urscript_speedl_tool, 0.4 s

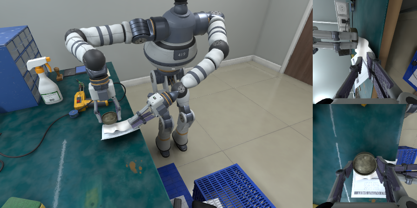R -205 433 520, 2 100 -5, 95 0 32, 60. L -108 458 509, -83 34 -45, 30 94 16, 13. Camera 480, -2 59 81, 100 4 0

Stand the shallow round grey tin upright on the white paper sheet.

speedl(in_tool([-0.006, -0.027, 0.038, 0.00, 0.00, 0.00]), a=5) # right
rq_move(148) # right
speedl(in_tool([0.000, 0.000, 0.000, 0.00, 0.00, 0.00]), a=5) # left
rq_move(226) # left
